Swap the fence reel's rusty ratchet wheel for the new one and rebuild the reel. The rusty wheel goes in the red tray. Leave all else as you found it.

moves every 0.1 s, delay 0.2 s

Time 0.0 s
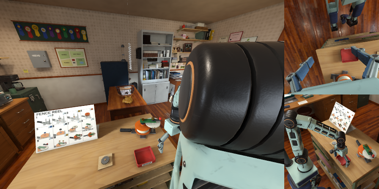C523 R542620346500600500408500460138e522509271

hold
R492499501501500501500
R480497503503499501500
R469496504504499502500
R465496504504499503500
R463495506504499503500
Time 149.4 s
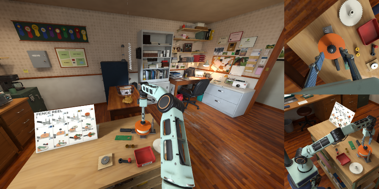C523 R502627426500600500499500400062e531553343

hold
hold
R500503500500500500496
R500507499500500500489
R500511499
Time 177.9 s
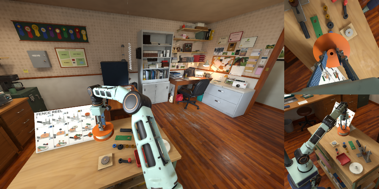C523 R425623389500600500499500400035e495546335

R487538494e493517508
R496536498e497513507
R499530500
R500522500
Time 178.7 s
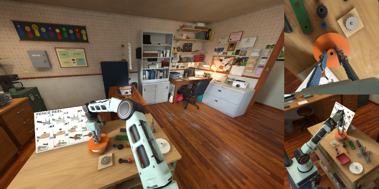C523 R416649384500600500499500400035e488556339

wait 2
R500499500
R500501501
R500503501
R500504500
R499503500
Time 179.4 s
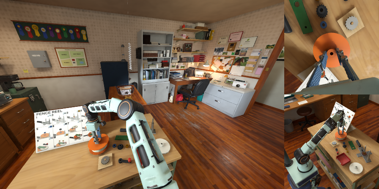C523 R416649385500600500499500400035e488557340

R499503500
hold
R500500499
hold
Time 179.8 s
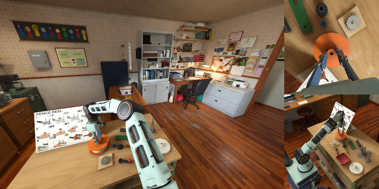C523 R415652385500600500499500400035e487558340

hold
hold
R500500500
R500501500
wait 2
R500502500500500500517
hold
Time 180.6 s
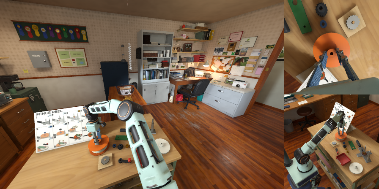C523 R415652385500600500499500400035e487558340

hold
hold
hold
hold
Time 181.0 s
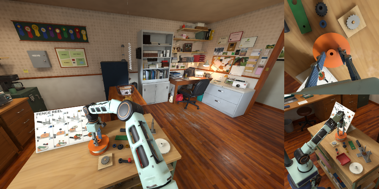C523 R415652385500600500499500400052e487558340

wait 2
R500487499500501500500
R500475499500503500500
R501470500501507500500
R502473500500510500500
R504478501500514500500
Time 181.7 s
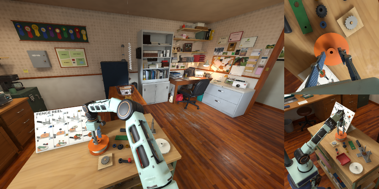C523 R415647385500600500497500400052e488556339

R507484503500517500500
R511489504500519500500
R515490505500519500500
R517491506499519500500e511492500
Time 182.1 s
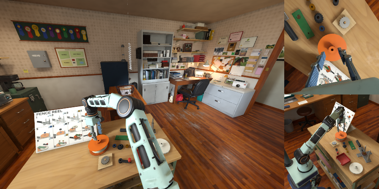C523 R417637385500600500477500403052e489551336

R518492507499518500500e512493500
R520494507500518500500e512492499
R522494508500519500500
R523494509500519500500
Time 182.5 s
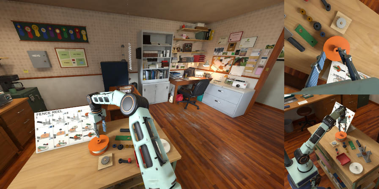C523 R425633388500600500447500415052e495546335

R522496509500519499500
R520495508500518499500
R520496507500518500500
R520496506500518500500
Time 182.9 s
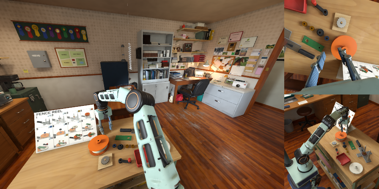C523 R434631391500600500428500431052e498543334

R519496505500518500503
R518497506499519500500
R518496507500519500500
R519497507500519500496
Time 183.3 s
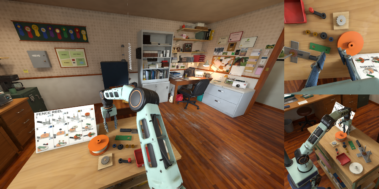C523 R442629394500600500412500453052e502539332

R519497506500518500494
R519497506500518500500
R518498506500518499500
R518498507500518500500
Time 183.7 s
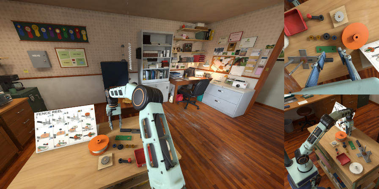C523 R450628397500600500402500480049e505537331

R518498507500519500500
R518498506500519500500e508498500
R518498506500518500500
R519499506500518500500
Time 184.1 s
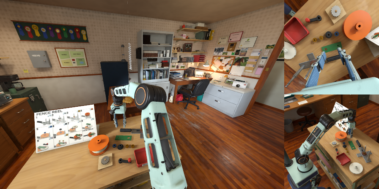C523 R458627400500600500400500508049e507535329

R519499506500519500503
R518499506499519500500
R517499506499518500500
R515500506500516499495
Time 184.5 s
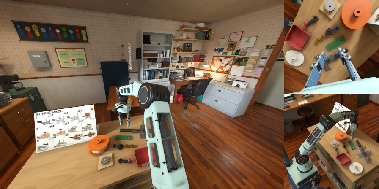C523 R466626402500600500407500536050e510534329

R512500506501513499500
R509500504500509500500
R508501503500506500500
R505501502500503500500
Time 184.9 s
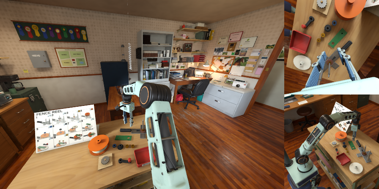C523 R473626405500600500419500559047e512534329

hold
hold
hold
R505500504500504500500
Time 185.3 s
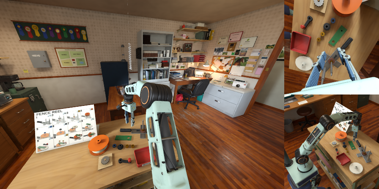C523 R475626406500600500421500562047e512534329

R512499509500509500500
R520499514500513500500
R523499516500517500500
R524499517500518500500
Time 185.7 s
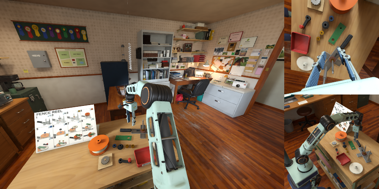C523 R478626408500600500427500569047e512535330

R524499516500519500500
R522499515500519500500
R521500514500519500500
R519501513500518499500
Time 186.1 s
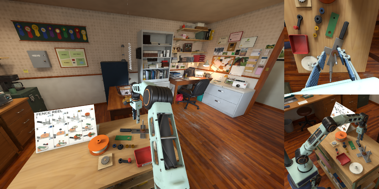C523 R490625416500600500452500588047e514539334

R518500513501518499500
R517501512501519500500
R516503511500519500500
R512511509500516500500
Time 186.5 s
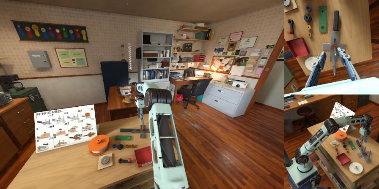C523 R498626422500600500478500598047e516542337

R508519508500512500500
R505518505500509500500e504508506
R503513503500507500500
R501507501
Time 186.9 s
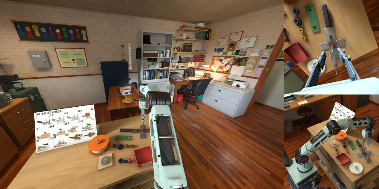C523 R502632425500600499498501600047e516547340

hold
hold
R500499500
hold
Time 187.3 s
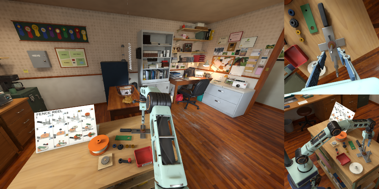C523 R502634425500600499501501600047e517547341

hold
R500506500500500500503
R499512500
R500520500
R500524500501500500496
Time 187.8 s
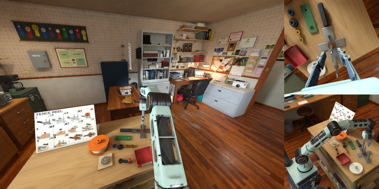C523 R502635425500600499501501600047e517547341

R500527500
R499527500500500500495
R499528500
R500527500
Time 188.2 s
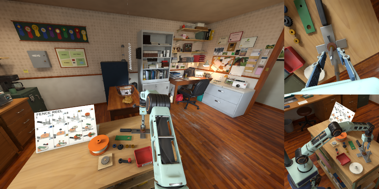C523 R502647425500600500501500600042e516551343

R500523499
R500518500
R500513501
R500509501
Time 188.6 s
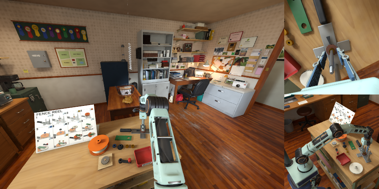C523 R502657425500600500501500600042e516554345

R500504500
R500501500
hold
hold
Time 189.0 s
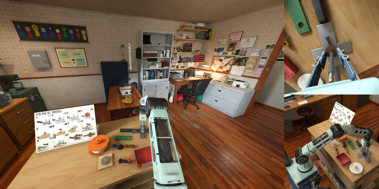C523 R502660425500600500501500600042e516556346

hold
R500501500500500500496
R500502501500500500470
hold
R500500500
hold
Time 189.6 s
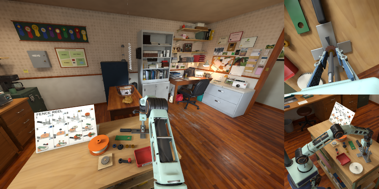C523 R502661426500600499501501600023e516556346

hold
hold
hold
hold
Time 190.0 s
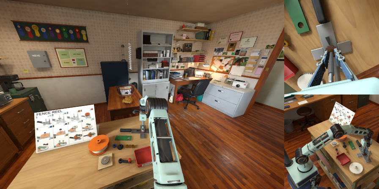C523 R502661426500600500501500600023e516556346

R500497500
R500495500
R500494500
R499494500
R499494500
R499495500
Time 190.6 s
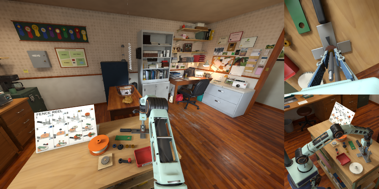C523 R502659426500600500501500600023e516555346

R500497500
hold
hold
hold
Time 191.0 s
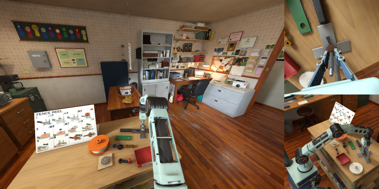C523 R502657426500600500501500600023e516554345

R500495501
R500488501
R499481501
R499476501
R499474501e503491494
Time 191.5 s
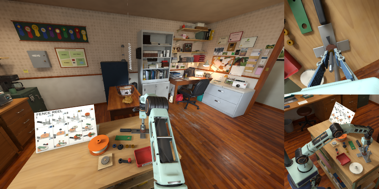C523 R502654426500600499501501600023e516554345

R499473500e503491494
R500473500e502491494
R500472500
R500474501
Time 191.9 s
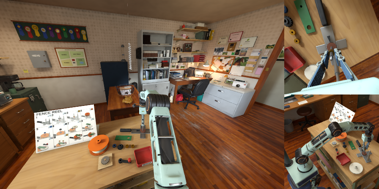C523 R502642425500600500501500600023e516550342

R500476501
R500479501
R501483501
R501488500
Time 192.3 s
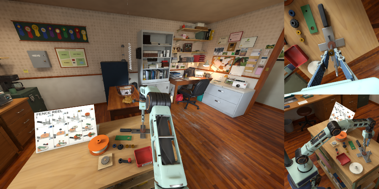C523 R502631426500600500501500600023e516547340

R500491500
R500495499
R500498500
hold
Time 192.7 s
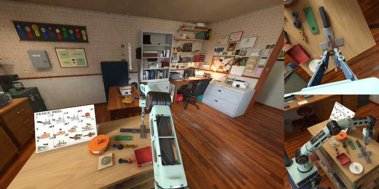C523 R502626426500600500501500600023e516546340

hold
hold
R498499491
R496498480
R494498468
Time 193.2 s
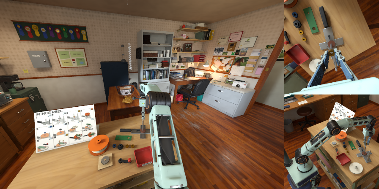C523 R502626425500600500501500600023e516546340

R493502460
R492510456
R491518455
R492524459
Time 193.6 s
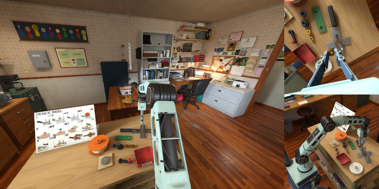C523 R499628409500600501501499600023e516531326

R493528465e501490487
R496531475e501497496
R498535484e499503504
R497540490e498509511
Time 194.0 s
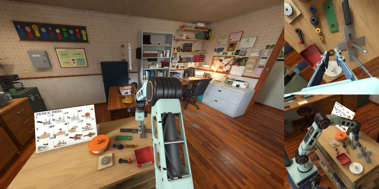C523 R496640394500600500501500600023e516526320

R497543494e497513516
R499538496e497513515
R500531498e497511513
R500522499e498509510
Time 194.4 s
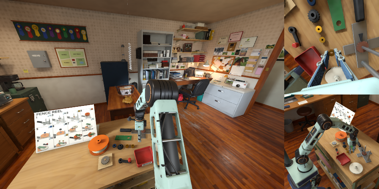C523 R495655390500600499501501600023e515529324

R500515499e499506507
R500508499e500503503
hold
hold
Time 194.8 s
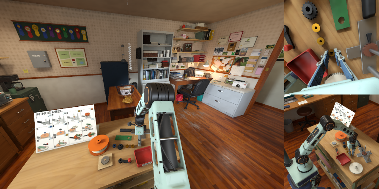C523 R495664390500600500501500600023e514534329

hold
R500500500500500500517
hold
hold
hold
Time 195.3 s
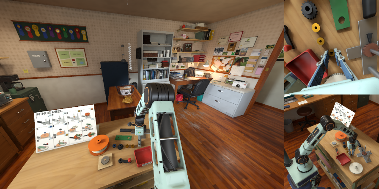C523 R495664390500600500501500600029e514534329

hold
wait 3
R500489500
R500477500500500500504
R501464501
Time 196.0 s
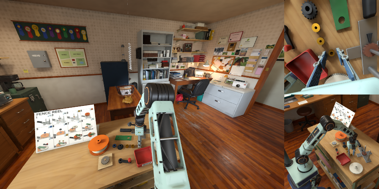C523 R495664390500600500501500600040e514534329

R502455504500500500511
R502449510
R502450517499500500509
R503459524
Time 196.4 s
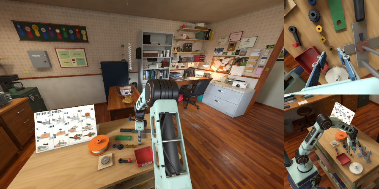C523 R495650391500600500501500600050e515528322

R505471530500500499508
R508479540e504518522
R510483548500500500505
R512493550
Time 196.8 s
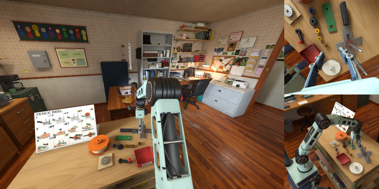C523 R497631402500600500501500600065e516530324

R509505545
R507522533
R505537520
R502544509
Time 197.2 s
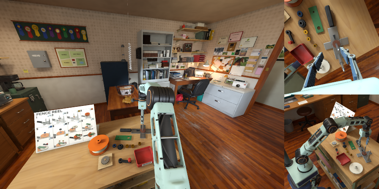C523 R501629422500600499501501600069e517544338

R500546503501500500504
R499542500
R499537499
R500529499501500500497
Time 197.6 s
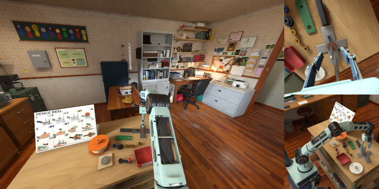C523 R502645425500600499501501600072e516550343

R500520500
R500511500
hold
hold
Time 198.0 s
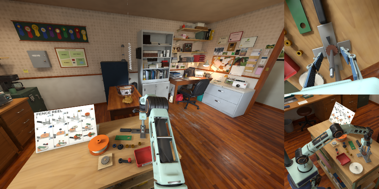C523 R502658425500600500501500600070e516554345

hold
R500501501
R500503501
R499505500
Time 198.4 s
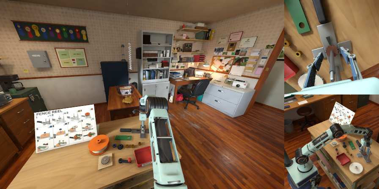C523 R502659425500600500501500600070e516555345

R499506500
R500506500
R501506501
R500505500
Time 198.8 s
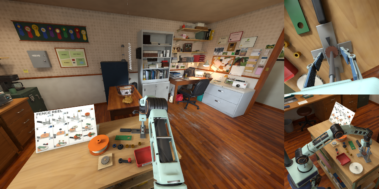C523 R502662425500600500501500600070e516556346

hold
hold
R500500501
hold
hold
